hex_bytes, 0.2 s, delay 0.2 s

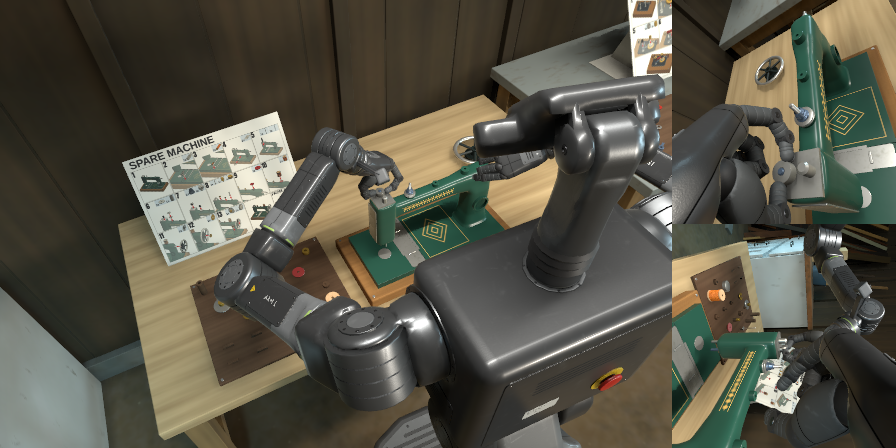R 260 755 793, -54 68 50, -78 -18 -60, 10, tips 15 29 124, 15 64 125, 6 43 75, -10 40 66, -22 39 59. L 34 797 790, 1 100 0, -70 1 -71, 4, tips 8 -32 107, 27 -59 108, 6 -45 70, -9 -41 63, -21 -40 57. Base. Camera 1036, -6 75 66, 100 8 0

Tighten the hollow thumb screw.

7FE7FC804800800800E558008008008008008008008008008008008008008008007FD7FC802800800800E5A85481380B7C17E1800800800800800800800800800800800800800
